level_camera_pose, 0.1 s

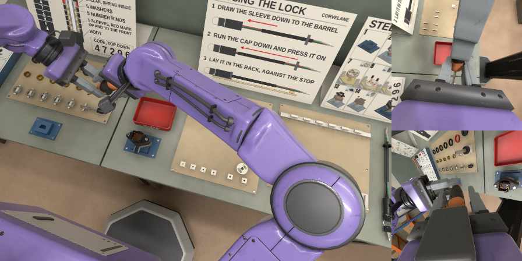R -213 524 326, -64 72 26, 68 69 -25, 55. L -247 556 337, 63 75 -23, -35 1 -94, 27. Base. Camera 787, 0 93 36, 100 0 0
R447631332436572526568569475055 L438639334563575477465501406027 B500500500

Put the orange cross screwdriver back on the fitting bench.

R455624328435571526566570473055 L438639334563575478465501406000
